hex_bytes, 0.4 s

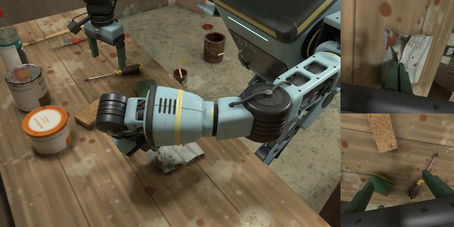R -184 520 794, 0 100 1, -81 -1 58, 100. L -41 626 545, 36 87 34, 76 -49 43, 2. Camera 672, 0 68 73, 100 0 0

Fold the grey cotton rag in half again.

80080080080080080017A8407C88226F5A3F9ABFC5
